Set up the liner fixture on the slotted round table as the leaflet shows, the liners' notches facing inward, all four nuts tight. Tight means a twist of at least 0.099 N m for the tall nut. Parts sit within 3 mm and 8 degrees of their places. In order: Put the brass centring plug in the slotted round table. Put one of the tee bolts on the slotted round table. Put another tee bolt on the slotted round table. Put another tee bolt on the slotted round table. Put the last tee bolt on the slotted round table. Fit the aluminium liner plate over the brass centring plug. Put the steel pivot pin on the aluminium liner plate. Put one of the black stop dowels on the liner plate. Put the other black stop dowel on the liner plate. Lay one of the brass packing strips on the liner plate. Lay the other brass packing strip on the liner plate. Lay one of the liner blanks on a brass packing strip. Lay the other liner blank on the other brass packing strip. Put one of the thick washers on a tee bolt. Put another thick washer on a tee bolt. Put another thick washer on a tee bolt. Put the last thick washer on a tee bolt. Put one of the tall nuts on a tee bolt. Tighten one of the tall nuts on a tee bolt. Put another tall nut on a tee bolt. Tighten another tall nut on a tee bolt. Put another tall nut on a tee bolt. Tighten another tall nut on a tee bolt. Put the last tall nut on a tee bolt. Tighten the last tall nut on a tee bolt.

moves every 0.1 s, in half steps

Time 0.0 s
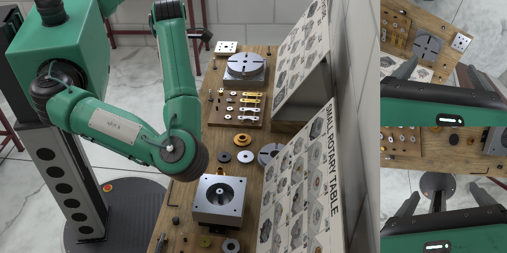C542 R471662474500600500504500400110e473647391 L510646590500600500496500600110e449631649

R498498499 L498498499
B504497500
B515491500
B526485500
R508504492 B531482499
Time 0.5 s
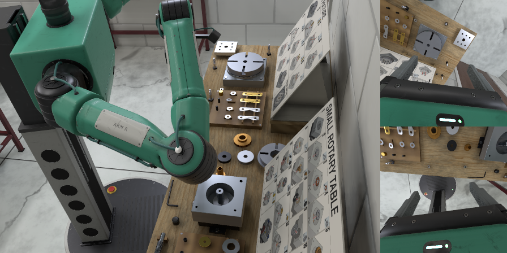C542 R478661471500600500504500400110e479647388 L517646587500600500496500600110e456631646

B526484499
B515491500
hold
hold
hold
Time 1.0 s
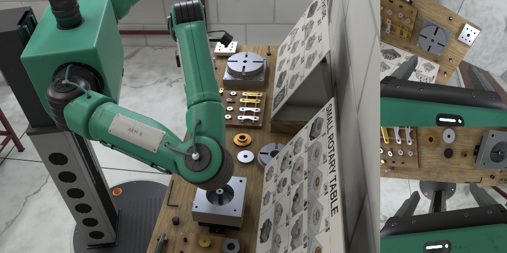C542 R483661467500600500504500400110e486647384 L522646583500600500496500600110e462631642

hold
hold
hold
hold
hold
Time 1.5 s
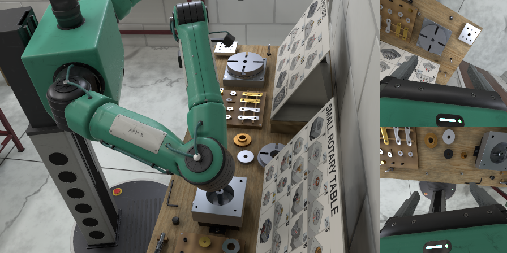C542 R484662467500600500504500400110e486647384 L523646583500600500496500600110e463631642

hold
R499492487e487482484 L495496491500500500460
R497486471e471464461 L491500481500500500460e502486496
R491492440e437454428 L480524465500500500460e496482500
R488504412e403456402 L473552456500500500460e492484503
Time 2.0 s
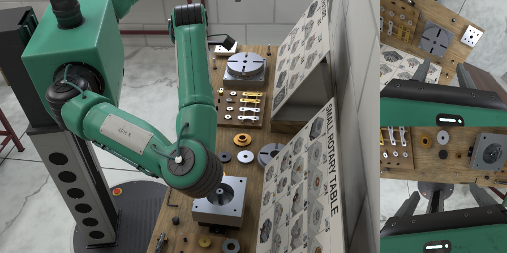C542 R484660461500600500504500400110e480640375 L521648579500600500496500600058e462628642

R488512397e382464395 L470568448500500500476e492482503
R491520394e375476405 L470574444e504498495
R494524397e381500423 L471578442e514516493
R494526397e386520436 L469582441
R490530396 L468582438
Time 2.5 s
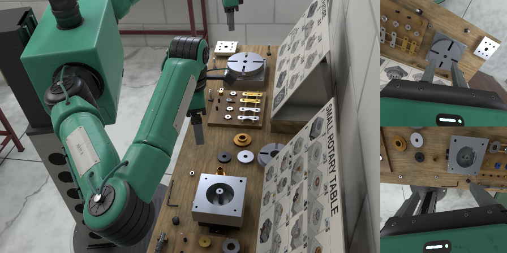C542 R483667430500600501504501400110e448637351 L513671563500600500496500600034e463629641

R487532394 L465582439
R489530393 L462582440
R496526398 L462578442
R501526416 L465578444
R503526436 L470576448
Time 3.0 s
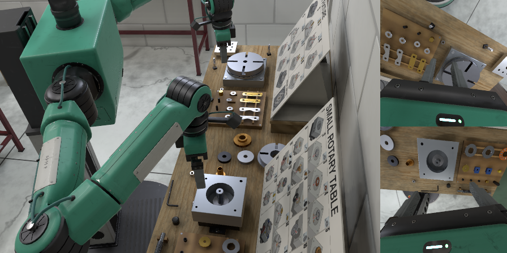C542 R482675404500600501504501400110e419642341 L505693546500600500496500600034e471638635

R501524461 L473582451
R500518480 L471582455
R498510495 L477572468
L486560483
L494542493
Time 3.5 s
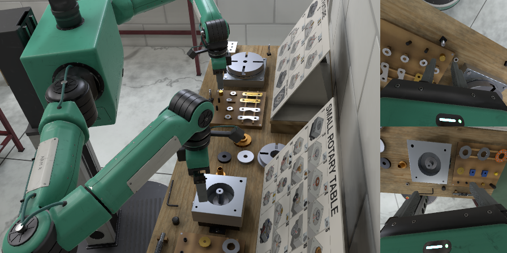C542 R482679400500600500504500400110e413642341 L500712537499600500496500600034e478649627

L498526499
L500510500
L497502501
hold
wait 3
L498498504
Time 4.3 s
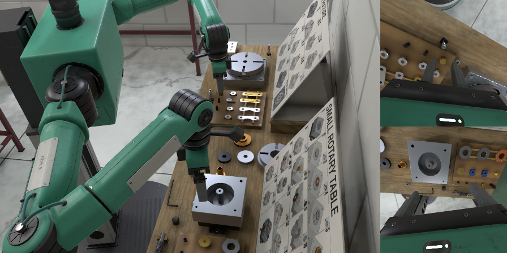C542 R482679400500600500504500400110e413642341 L500715537500600500496500600034e478651627

R497496503
hold
hold
hold
L499506497
L500516496
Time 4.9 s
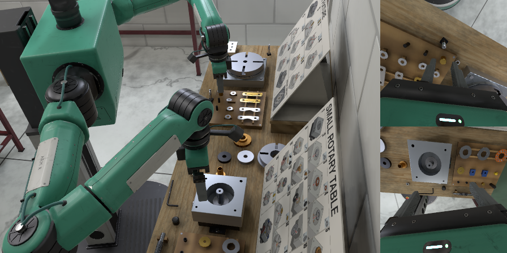C542 R482679400500600500504500400110e413642341 L500715537500600500496500600034e478651627

L499522497
L497522501
L497518503
L498514504
hold
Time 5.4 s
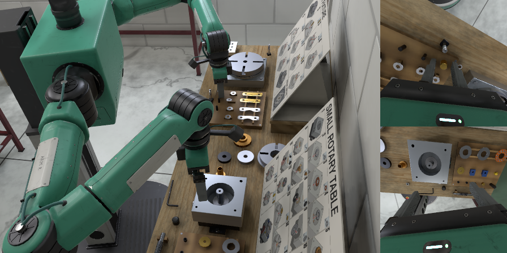C542 R482679400500600500504500400110e413642341 L500721537499600500496500600034e478654626

hold
L497498501501500498466
hold
hold
L499498502
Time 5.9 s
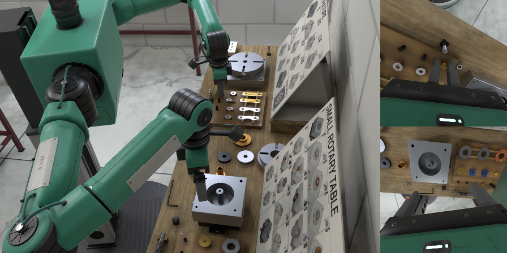C542 R482679400500600500504500400110e413642341 L500721537500600501496499600015e478654626

hold
hold
hold
L497486501
L499474502
L504460511
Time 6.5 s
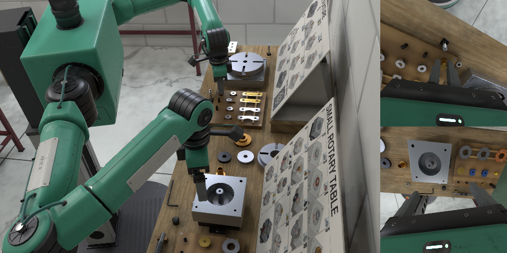C542 R482679400500600500504500400110e413642341 L500717537500600500496500600015e478653626

L514448523
L530442541
L547442559
L559450571
L565460576
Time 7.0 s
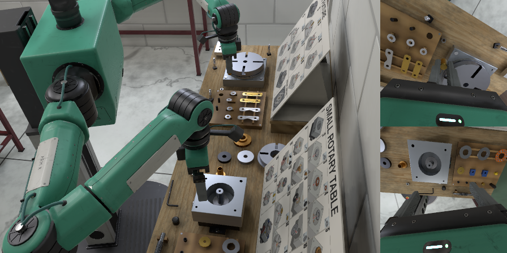C542 R482679400500600500504500400110e413642341 L511703551500600500496500600015e472646634

L566474578
L565484578
L555498565
L542508549
L524516530
